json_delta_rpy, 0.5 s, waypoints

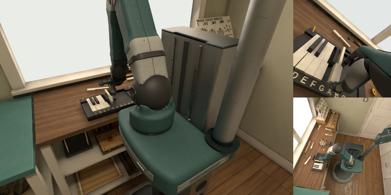R 39 -417 73, 5 0 -100, -16 -99 -1, 32, tips 15 14 124, 15 76 126, 7 44 63. Base. Camera 286 355 574, -43 -73 -54, -86 51 0

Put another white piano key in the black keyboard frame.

{"arm": {"position": {"x": 0.7, "y": -3.4, "z": -27.0}, "rotation": {"roll": 0.0, "pitch": 0.2, "yaw": 0.1}, "grip": 0.17, "thumb": {"thumb_x": 0.9, "thumb_y": 13.8, "thumb_z": -1.8}, "index": {"index_x": 1.3, "index_y": -12.2, "index_z": -1.6}, "middle": {"middle_x": 0.0, "middle_y": 0.0, "middle_z": -0.1}}}
